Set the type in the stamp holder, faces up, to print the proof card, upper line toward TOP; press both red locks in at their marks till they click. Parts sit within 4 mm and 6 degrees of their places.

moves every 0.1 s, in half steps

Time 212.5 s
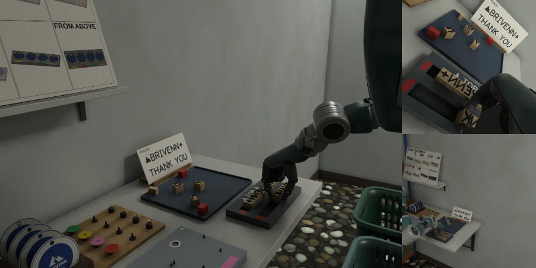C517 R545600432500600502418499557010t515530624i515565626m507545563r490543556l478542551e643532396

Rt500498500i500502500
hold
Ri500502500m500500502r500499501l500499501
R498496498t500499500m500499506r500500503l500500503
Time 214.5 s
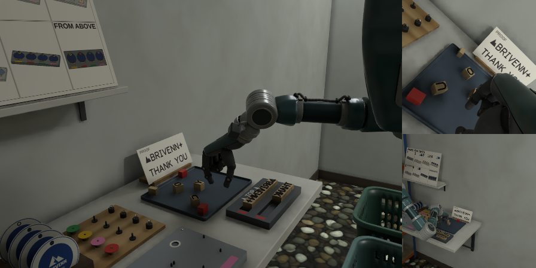C517 R509594440501600501414500552016t515525625i515569626m506543574r490540566l478539559e612547417

R439496511500496500500
R437496509t500499500
R437498511500498500500
R437500511498496502500
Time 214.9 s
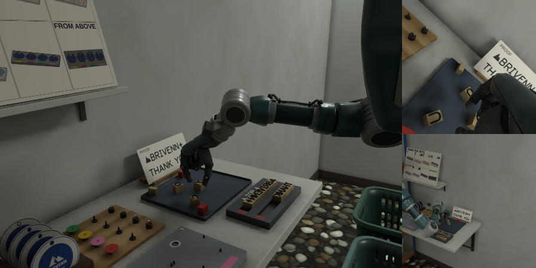C517 R493594444501600501413501549018t515524625i515570626m506543574r490540566l478539559e598551420

R439500513
R439500511500496500500
R439498511
R441496510500498500500
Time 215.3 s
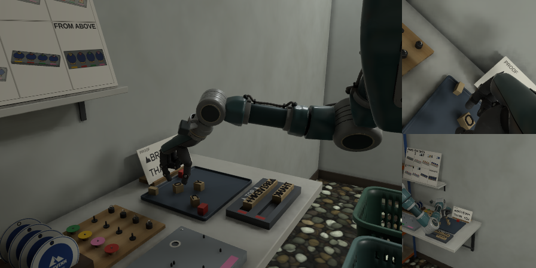C517 R480594447501600500412501547018t515524625i515570626m506543574r490540566l478539559e584554421

R441498508500496502500
R439498509
R443502510500498500500
R453506510500498500500
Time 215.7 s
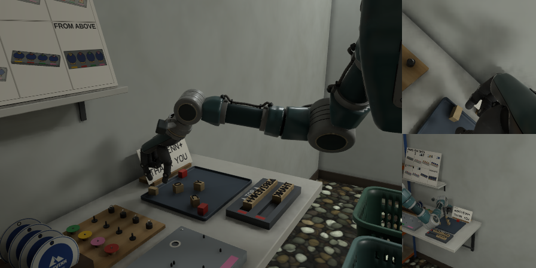C517 R468595449501600500411501545018t515524625i515570626m506543574r490540566l478539559e571554422

R472516505
R492518499
R502512498
hold
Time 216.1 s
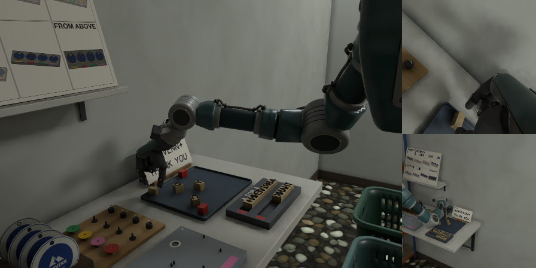C517 R465598450501600500411501545018t515524625i515570626m506543574r490540566l478539559e567554421

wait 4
R501496496
hold
hold
hold
R502500498
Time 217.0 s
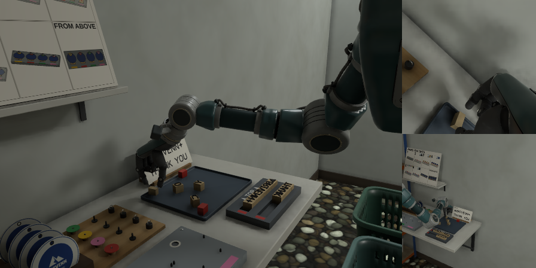C517 R465598450501600500411501545018t515524625i515570626m506543574r490540566l478539559e567554421

R504502497
R506506497502498502500
R503506495
R501506496500500500500
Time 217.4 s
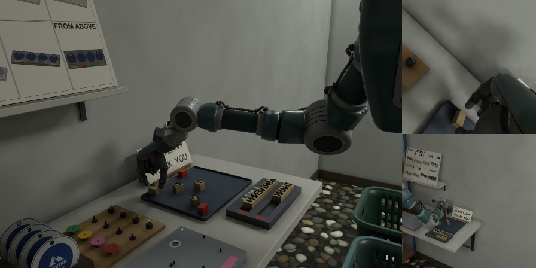C517 R466599449500600501410500544018t515524625i515570626m506543574r490540566l478539559e568555420

R500506498
R500508498
R502508498
R502506498
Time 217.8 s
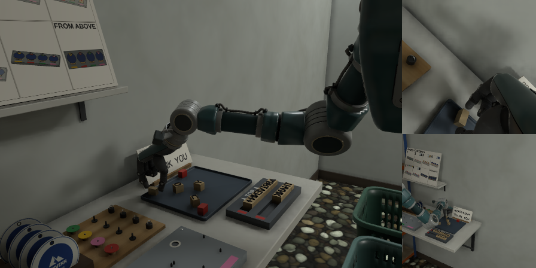C517 R466601450500600500410500544018t515524625i515570626m506543574r490540566l478539559e568555420

hold
hold
Rt500502500i500498500
Rt500506500i500494500
Ri500494500
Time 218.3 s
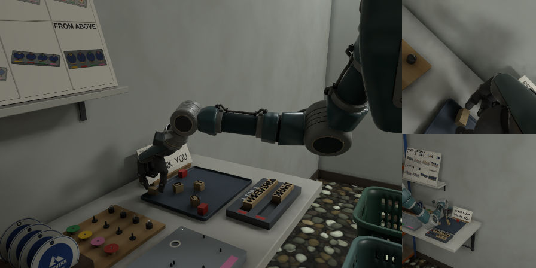C517 R466601450500600500410500544014t515526625i515568626m506543574r490540566l478539559e568555420

Rt500505500i500494500
Rt500501499i500497499
Rt500505498i500493498m500500499r500500499
Rt501510497i501490497m500500497r500500497l501500497
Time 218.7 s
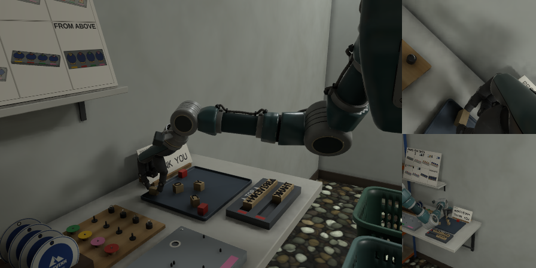C517 R466601450500600500410500544010t515528624i515564625m506543573r490540565l478539559e568555420

Rt501511497i501490497
Rm500500497r500500497
Rm500500497r500500497l501501498
R501490496m500500497l501501498
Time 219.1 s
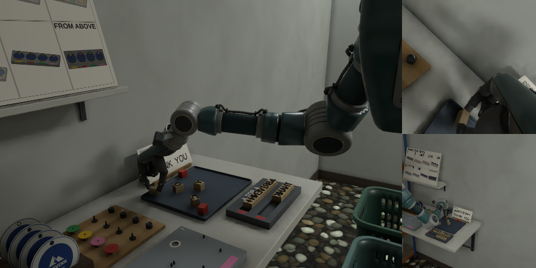C517 R466601450500600500410500544009t515529624i515563625m506544569r490540561l479540555e568555420

R501480496m500500497r500500497l500500498
R500474498m500500497l500500498
R498472500m500500497r500501497l500500498
R502470498
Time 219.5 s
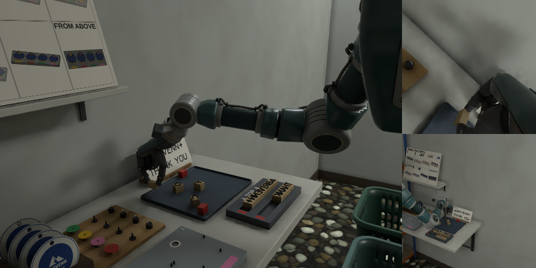C517 R465596450500600500410500544009t515529624i515563625m506544566r490541558l479540553e568554421

R507470495m500500497l500501498
R525480492
R546490486500502500500m500501498r499501499
R560498482500504500500
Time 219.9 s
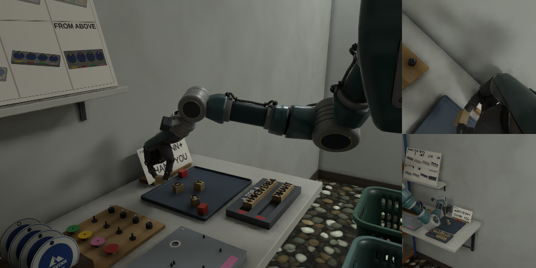C517 R472592448500600500411500545010t515529624i515563625m507544563r490542557l479541551e573554422

R563502479
R562504481500504500500i502490497r500501499l500501500
R562502481
R560500482500502500500
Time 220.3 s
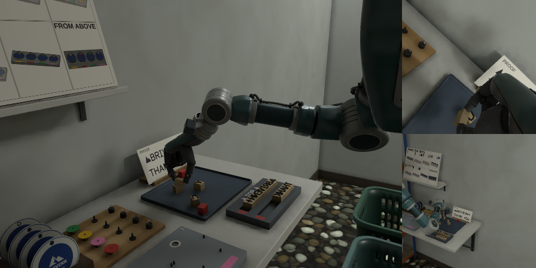C517 R486593444500600500412500547010t515529624i516563625m507545563r490543556l478542551e587554421

R560498483500504500500
R562498483500504500500
R562496481
R562498481500502500500e564474497
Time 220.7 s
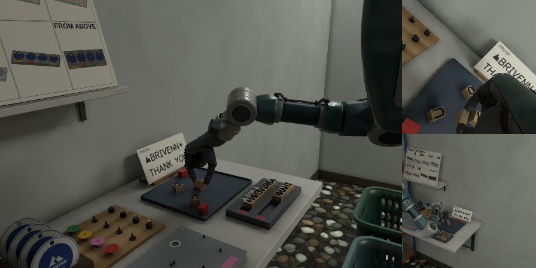C517 R499593441499600501413499549010t515529624i516563625m507545563r490543556l478542551e601551419

R562500481500504500500e564472495
R562500481500504500500
R560498483502504500500
R560498483
